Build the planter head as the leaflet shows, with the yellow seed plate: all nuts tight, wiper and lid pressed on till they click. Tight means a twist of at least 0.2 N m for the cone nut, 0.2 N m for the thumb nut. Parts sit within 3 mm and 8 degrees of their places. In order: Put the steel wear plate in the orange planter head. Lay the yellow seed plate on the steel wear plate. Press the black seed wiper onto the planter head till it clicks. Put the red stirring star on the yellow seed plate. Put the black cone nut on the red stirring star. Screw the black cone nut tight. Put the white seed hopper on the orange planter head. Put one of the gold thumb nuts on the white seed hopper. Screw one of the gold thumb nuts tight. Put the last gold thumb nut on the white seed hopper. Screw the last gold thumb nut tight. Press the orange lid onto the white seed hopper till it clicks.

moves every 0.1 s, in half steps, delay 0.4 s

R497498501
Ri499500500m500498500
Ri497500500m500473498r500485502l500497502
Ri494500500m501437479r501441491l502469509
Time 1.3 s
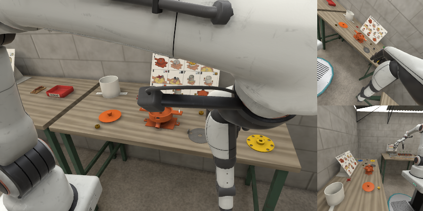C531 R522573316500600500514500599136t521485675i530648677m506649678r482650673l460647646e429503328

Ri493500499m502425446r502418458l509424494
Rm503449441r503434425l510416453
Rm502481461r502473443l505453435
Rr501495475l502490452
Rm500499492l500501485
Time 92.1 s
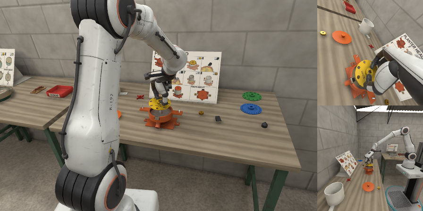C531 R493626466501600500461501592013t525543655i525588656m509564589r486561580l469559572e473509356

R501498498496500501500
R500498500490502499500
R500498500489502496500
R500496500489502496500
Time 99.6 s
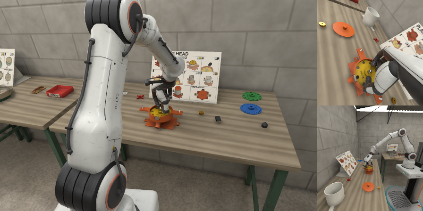C531 R493637466504599489464512592026t524536655i522605659m509562605r486557594l470555585e475513364

R549496494503536499500t500502499i501496499m500500499r500501499l500500499
R548496496503536499500t500500499i500498500m499500500r500501500l500500499
R548496496503538499500t500501499i500497499m499500500
R546498495503538497500t500500501i499500500m500500501l500500501
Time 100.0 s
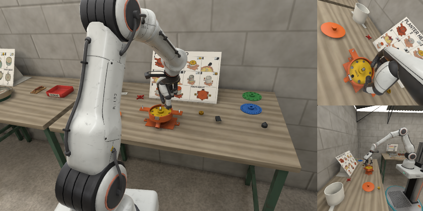C531 R500631466501599488481512598022t524537655i524598657m509562605r486557594l470555585e474511361

R546502495501536496500t500500501i500501500
R546504495501536496500i500501500
R548506496503536497500
R547508493503538497500
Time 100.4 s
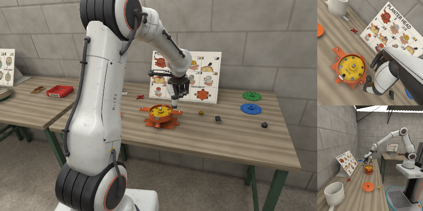C531 R510631465497599490509510599019t524538654i524595657m508562605r486557594l470555584e475510359

R547510493501538496500
R546512495501536496500
R547512493502536494500
R549512494502538494500
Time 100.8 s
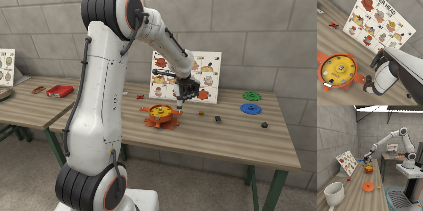C531 R519631464496600492533509594019t524538655i524596656m509562606r486558594l470555585e476510359

R548510496502538494500
R548512496499536496500
R546510497499536496500
R546510497499538496500
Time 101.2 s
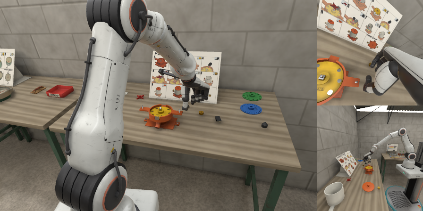C531 R531635463495600495561507579019t524538655i524596656m509562606r486558594l470555585e477512360

R546510497500538494500
R546512495500536494500
R546512495500536494500
R546512495499538496500
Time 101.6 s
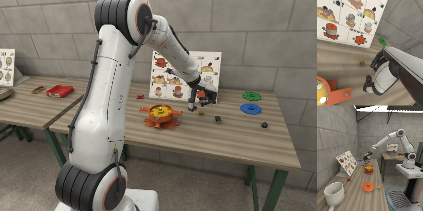C531 R541637463495600498581506559019t524538655i524596656m509562606r486558594l470555585e480515365

R544512494499538496500
R544512496499536496500
R542516496499534496500
R538524494499532496500
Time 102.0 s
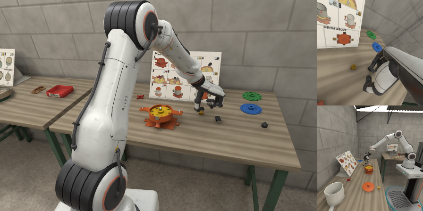C531 R552640462497600499594503534019t524538655i524596656m509562606r486558594l470555585e483519370

R525532496499522496500
R510536497
R501526498
hold
